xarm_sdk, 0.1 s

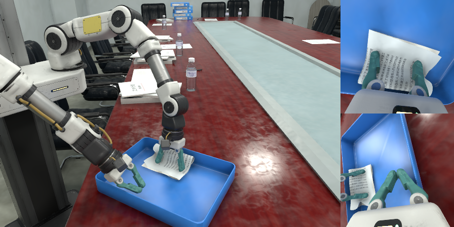R 569 76 47, 57 38 -73, 22 -93 -31, 0. L 534 234 20, 5 -20 -98, -97 -23 0, 72. Camera 1015 -258 535, -62 65 -44, 72 69 -2
right.set_servo_cartesian([568.6, 75.7, 47.2, -157.1, -37.5, -1.1])
right.set_gripper_position(0)
left.set_servo_cartesian([534.2, 233.6, 19.7, 179.9, -11.8, -76.5])
left.set_gripper_position(850)

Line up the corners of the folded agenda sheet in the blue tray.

right.set_servo_cartesian([568.7, 75.6, 47.3, -157.1, -37.5, -1.1])
left.set_servo_cartesian([534.1, 233.4, 19.9, 179.8, -11.5, -76.5])
